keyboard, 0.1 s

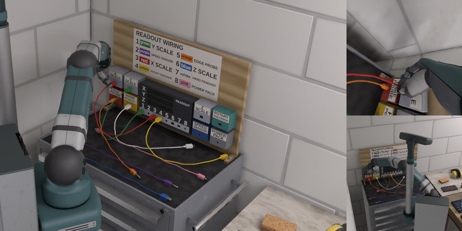R -211 965 2010, 42 89 19, -51 6 86, 0, tips 17 31 125, 21 45 118, 5 40 64. Base. Camera 1118, 3 48 88, 100 -6 0

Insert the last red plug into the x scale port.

> d1 w1 thumb 0 2 0 index 0 -1 -1
